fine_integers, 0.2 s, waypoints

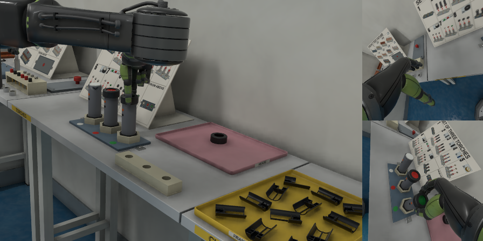R 383 -275 130, 0 0 -100, 87 49 0, 40, tips 14 19 124, 24 75 126, 6 75 125, -10 43 56, -22 42 51. L 390 216 181, 0 -1 -100, -100 0 0, 96, tips 15 12 123, 21 -106 124, 4 -106 125, -13 -107 122, -28 -104 102. Base. Camera -523 -882 422, 85 42 -31, 46 -88 7
38274,-27508,13044,15914,27036,34,4047,1401,1948,12383,2385,7472,12554,585,7518,12522,-1018,4276,5565,-2178,4154,5100,39018,21574,18145,22192,-22195,89,9600,1505,1197,12309,2111,-10566,12423,398,-10619,12530,-1256,-10691,12154,-2814,-10437,10222,0,0,0

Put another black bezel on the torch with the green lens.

38197,-27455,12871,20206,24090,92,2570,1733,3639,12081,2262,6528,12398,587,6817,12309,-1031,4303,5521,-2109,4067,5175,38994,21579,18150,22194,-22198,79,9600,1503,1195,12310,2112,-10563,12425,398,-10616,12531,-1257,-10692,12153,-2814,-10435,10223,-5,1,-1
